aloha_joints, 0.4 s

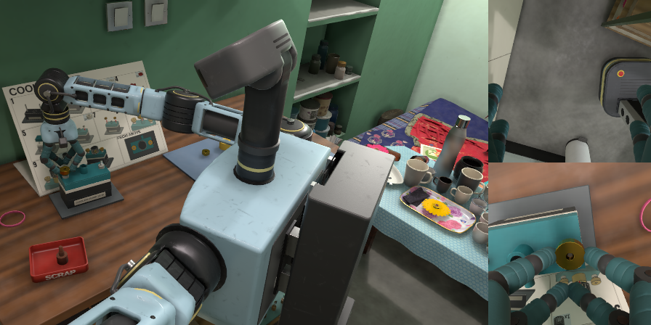R joints 86 9 -73 40 -106 97 157, 624 -124 119, 0 -1 -100, 60 80 -1, 21, tips 19 -18 131, 19 19 131, -19 5 131, -19 -7 130. L joints 31 119 -26 111 -64 88 -83, 338 472 221, 0 0 -100, 0 -100 0, 112, tips 19 66 131, 19 -66 131, -19 -66 131, -19 66 131. Torso joints 635. Base. Camera -160 576 811, 32 -78 -55, -89 -44 11
[0.534, 2.081, -0.460, 1.945, -1.118, 1.530, -1.454, 1.00, 0.019, 0.066, 0.131, 0.019, -0.066, 0.131, -0.019, -0.066, 0.131, -0.019, 0.066, 0.131, 1.495, 0.150, -1.272, 0.700, -1.851, 1.696, 2.736, 0.19, 0.019, -0.018, 0.131, 0.019, 0.019, 0.131, -0.019, 0.005, 0.131, -0.019, -0.007, 0.130, 0.635, 0.000, 0.000, 0.000]

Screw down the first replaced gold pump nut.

[0.536, 2.082, -0.461, 1.946, -1.117, 1.529, -1.454, 1.00, 0.019, 0.066, 0.131, 0.019, -0.066, 0.131, -0.019, -0.066, 0.131, -0.019, 0.066, 0.131, 1.497, 0.150, -1.270, 0.700, -1.850, 1.699, 2.735, 0.19, 0.019, -0.019, 0.131, 0.019, 0.020, 0.131, -0.019, 0.007, 0.131, -0.019, -0.009, 0.130, 0.635, 0.000, 0.000, 0.000]
